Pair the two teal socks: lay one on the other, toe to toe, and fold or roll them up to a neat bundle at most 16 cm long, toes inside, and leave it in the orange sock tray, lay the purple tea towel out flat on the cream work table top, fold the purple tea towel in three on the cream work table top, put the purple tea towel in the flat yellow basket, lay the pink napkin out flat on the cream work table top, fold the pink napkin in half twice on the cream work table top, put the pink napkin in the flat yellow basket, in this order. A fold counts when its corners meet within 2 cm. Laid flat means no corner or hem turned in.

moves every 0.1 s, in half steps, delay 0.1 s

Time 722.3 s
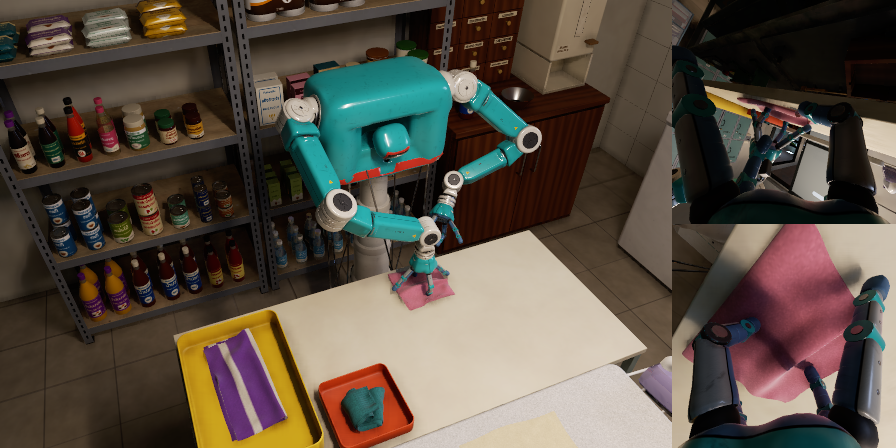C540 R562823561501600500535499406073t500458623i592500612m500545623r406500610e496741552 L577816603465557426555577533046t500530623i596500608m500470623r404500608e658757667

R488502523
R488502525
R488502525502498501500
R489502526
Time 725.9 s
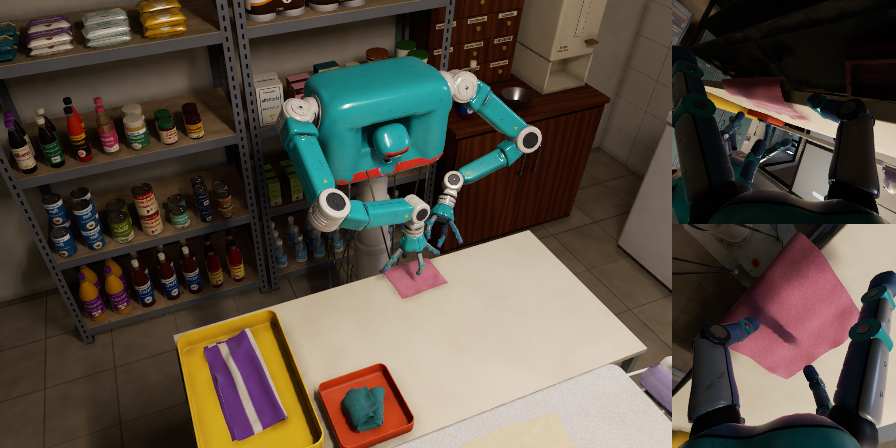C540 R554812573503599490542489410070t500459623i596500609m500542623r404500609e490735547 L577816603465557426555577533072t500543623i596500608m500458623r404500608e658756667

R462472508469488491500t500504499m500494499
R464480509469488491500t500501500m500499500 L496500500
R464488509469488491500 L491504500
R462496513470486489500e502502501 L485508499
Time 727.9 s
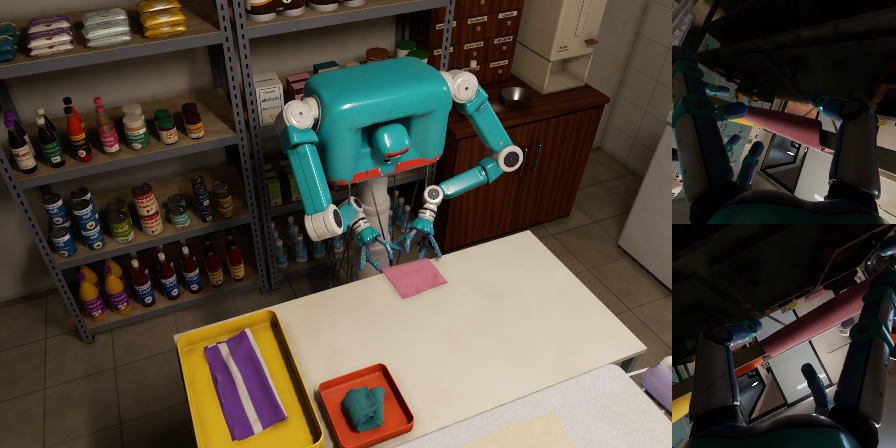C540 R535825587551549429547415475066t500460623i596500609m500539623r404500609e487763566 L561828598465557426555577533075t500544623i596500608m500455623r404500608e643771660

hold
R503496495e488500496 L498496495
R506496487 L500496487
R510496480e485496490 L502496479
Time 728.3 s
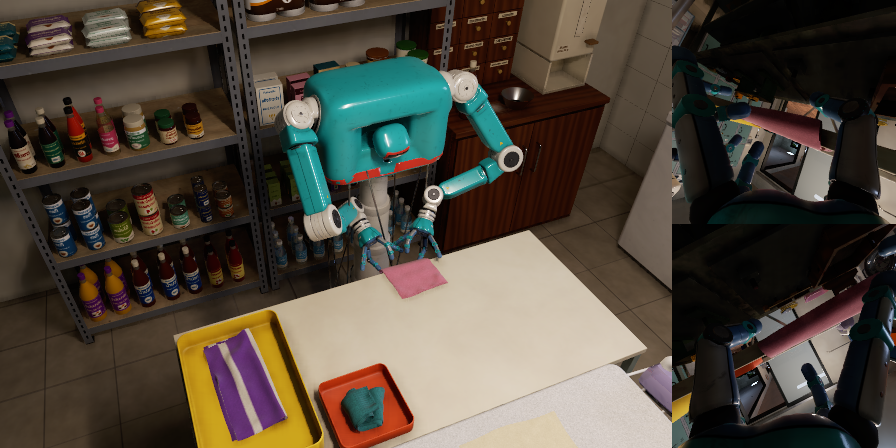C540 R535825586551549429547415475066t500460623i596500609m500539623r404500609e486763566 L560827597465557426555577533075t500544623i596500608m500455623r404500608e643770660

R512496477 L503496475
R512496477e483496489 L503496475
R513496478 L502496479
R512494481e484498492 L499494479
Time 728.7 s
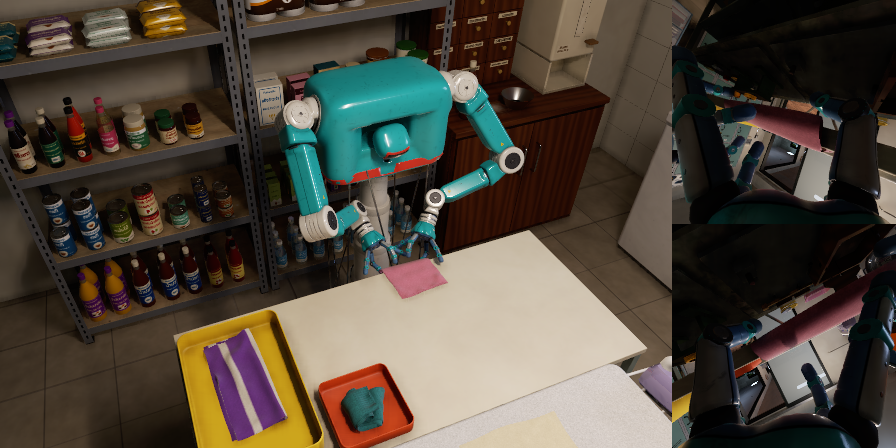C540 R538825581551549429547415475066t500460623i596500609m500539623r404500609e482762563 L561827592465557426555577533075t500544623i596500608m500455623r404500608e643770656

R508492484 L500492482
R504490491e484502496 L498488490
R504486497 L497484496
R501486503e484504501 L497480501
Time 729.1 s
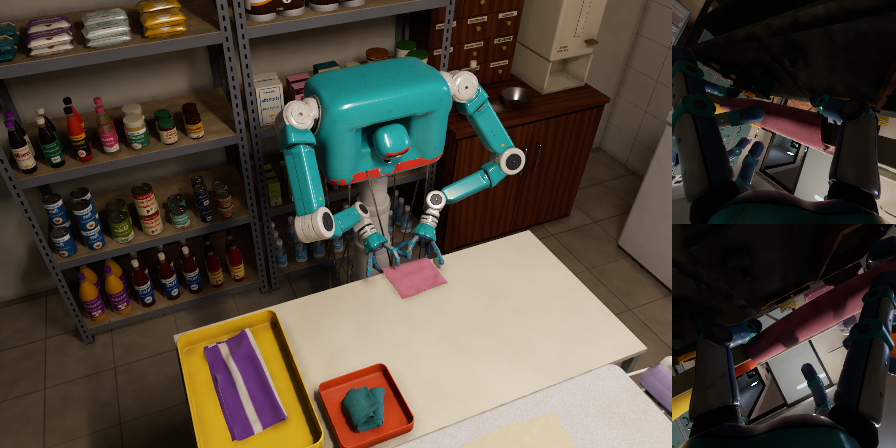C540 R539823578551549429547415475066t500460623i596500609m500539623r404500609e479762562 L561825589465557426555577533075t500544623i596500608m500455623r404500608e643769653

R501482503 L499478502
R501484503e489502499 L498478504
R499488502 L498482504
hold
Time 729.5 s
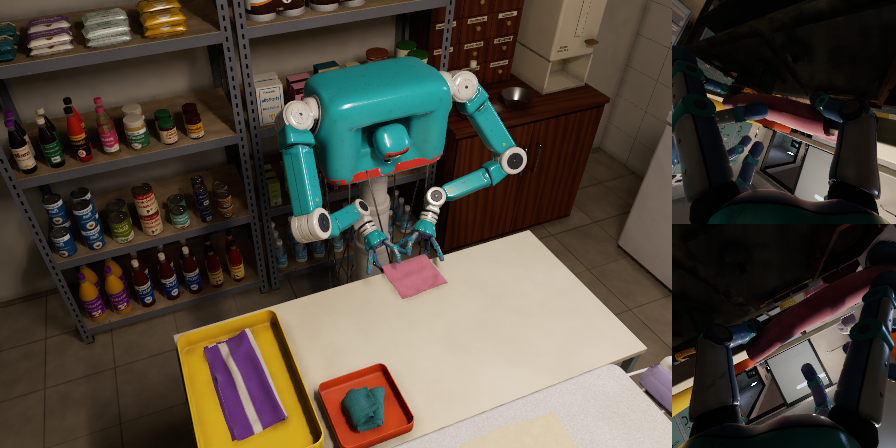C540 R540821579551549429547415475066t500460623i596500609m500539623r404500609e478762562 L561822589465557426555577533075t500544623i596500608m500455623r404500608e644768653

hold
R500496500
hold
Rt500504500m500496500 Lt500496500m500504500
R499498502t500512500m500488500 L504496502t500488500m500512500
R496498503t500512500m500488500e484508505 L507496504t500488500m500512500
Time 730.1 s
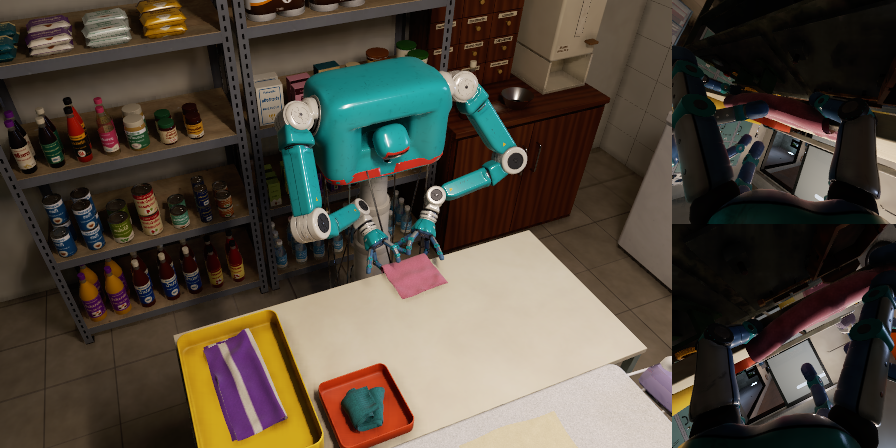C540 R539821579551549429547415475057t500465623i596500609m500536623r404500609e477762562 L561821589465557426555577533067t500540623i596500608m500459623r404500608e644768653

R494498504t500512500m500488500 L510498507t500488500m500512500
R491498505t500509500m500491500e479510507 L510498507t500488500m500513500
R493500505t500505498m500494498r501500501 L512496508t500488500m500513500
R493500505t500503500m500497500r499500500 L510496507t500497499m500505498
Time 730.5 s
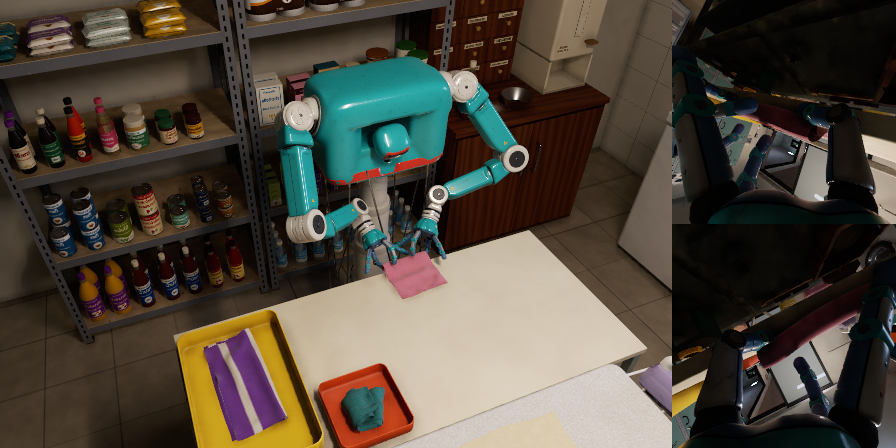C540 R538821579551549429547415475032t500478623i596500609m500523623r404500609e473765564 L563822591465557426555577533036t500524623i596500608m500474624r404500608e646767654

R494498504t500502499m500497499 L508496506t500493497i498500502m500512496r502500502
R494498504t500507498i498500501m500490497r502500502 L507498504t500498499i499500500m500503499r500500501
Rt500500501i500500499m500500501r501500500 L504498502t500494499i499500501m500508498r502500502
Rt500504499i499500500m500494498r501500500 Lt500491497i497500503m500512495r505500504
